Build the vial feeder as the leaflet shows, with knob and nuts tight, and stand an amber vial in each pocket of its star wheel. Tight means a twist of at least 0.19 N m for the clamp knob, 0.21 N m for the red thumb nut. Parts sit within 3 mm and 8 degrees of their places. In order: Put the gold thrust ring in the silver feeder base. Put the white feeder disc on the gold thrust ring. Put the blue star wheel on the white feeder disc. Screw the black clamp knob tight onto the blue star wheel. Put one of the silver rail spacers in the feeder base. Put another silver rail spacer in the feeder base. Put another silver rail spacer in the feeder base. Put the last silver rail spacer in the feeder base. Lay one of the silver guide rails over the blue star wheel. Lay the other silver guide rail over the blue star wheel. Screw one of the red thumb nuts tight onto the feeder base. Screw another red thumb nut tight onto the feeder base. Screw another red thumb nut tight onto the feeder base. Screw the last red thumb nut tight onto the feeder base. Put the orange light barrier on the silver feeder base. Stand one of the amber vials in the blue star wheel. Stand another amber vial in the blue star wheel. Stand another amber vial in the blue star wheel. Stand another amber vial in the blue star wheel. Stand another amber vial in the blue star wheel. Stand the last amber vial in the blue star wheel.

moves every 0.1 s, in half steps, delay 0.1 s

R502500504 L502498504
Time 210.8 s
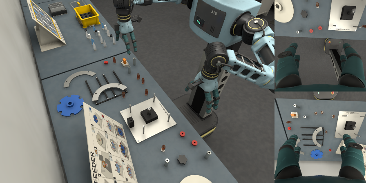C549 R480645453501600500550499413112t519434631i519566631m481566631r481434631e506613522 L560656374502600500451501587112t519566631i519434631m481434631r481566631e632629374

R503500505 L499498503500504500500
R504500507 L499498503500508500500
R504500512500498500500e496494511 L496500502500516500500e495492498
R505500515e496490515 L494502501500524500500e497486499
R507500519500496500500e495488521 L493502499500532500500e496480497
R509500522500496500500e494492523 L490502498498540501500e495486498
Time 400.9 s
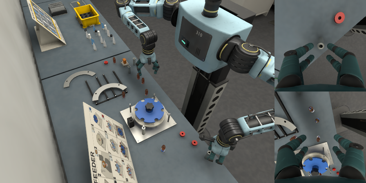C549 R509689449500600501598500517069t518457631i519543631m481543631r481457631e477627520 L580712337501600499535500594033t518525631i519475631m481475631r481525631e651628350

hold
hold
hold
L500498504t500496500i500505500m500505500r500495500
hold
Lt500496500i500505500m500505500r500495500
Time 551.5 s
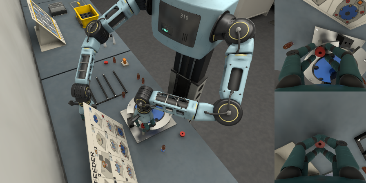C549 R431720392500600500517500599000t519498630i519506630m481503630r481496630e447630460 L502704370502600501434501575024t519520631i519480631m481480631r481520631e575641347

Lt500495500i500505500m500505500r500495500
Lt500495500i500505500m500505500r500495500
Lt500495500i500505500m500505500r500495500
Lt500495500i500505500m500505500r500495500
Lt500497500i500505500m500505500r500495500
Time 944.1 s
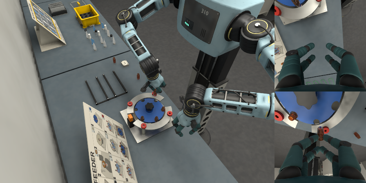C549 R522688418522594526424500566008t518489631i519514631m481505631r481493631e483624475 L545682352500600499598500520028t519522631i519478632m481478631r481522631e616606330

R506526486498488501500
R504524494
R504520498
hold
hold
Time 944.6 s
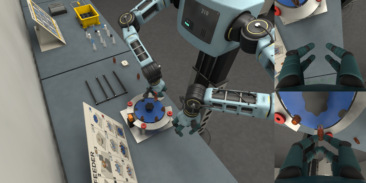C549 R523692415520594527420500560008t518489631i519514631m481505631r481493631e486625470 L545682352500600499598500520028t519522631i519478632m481478631r481522631e616606330

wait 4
R500500504
hold
hold
R500502504
R501504506
R501506506
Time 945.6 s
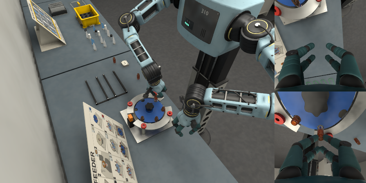C549 R523693415520594526420500560008t518489631i519514631m481505631r481493631e486626470 L545682352500600499598500520028t519522631i519478632m481478631r481522631e616606330

R502506504
R501506502
R501506502
hold
R502502504
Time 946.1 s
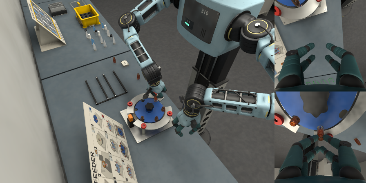C549 R523694415520594527420500560008t518489631i519514631m481505631r481493631e486626470 L545682352500600499598500520028t519522631i519478632m481478631r481522631e616606330

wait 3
R501500502
hold
R501502502
R502504504
R502504504
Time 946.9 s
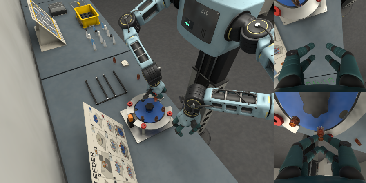C549 R523695415520594527420500560008t518489631i519514631m481505631r481493631e487626470 L545682352500600499598500520028t519522631i519478632m481478631r481522631e616606330

R502506504
R501506502
R501508502t500504499i500491497
R501508502
R501510502
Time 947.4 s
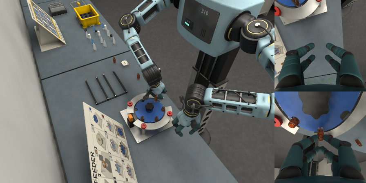C549 R523696415520594527420500560008t518489631i519514631m481505631r481493631e487627470 L545682352500600499598500520028t519522631i519478632m481478631r481522631e616606330

R499510503
R499510503
R499510503
R499512503
R501510502
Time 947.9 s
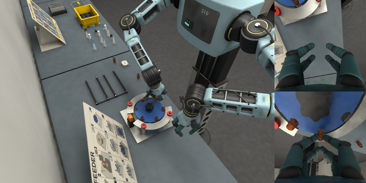C549 R523699415520594527420500560008t518488631i519513631m481505631r481493631e487628470 L545682352500600499598500520028t519522631i519478632m481478631r481522631e616606330

R501510502
hold
R502506504
R502506504
R502506504
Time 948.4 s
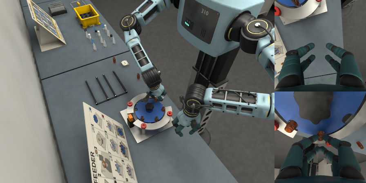C549 R523700415520594527420500560008t518489631i519513631m481505631r481493631e488628470 L545682352500600499598500520028t519522631i519478632m481478631r481522631e616606330

R501498502
hold
hold
hold
hold
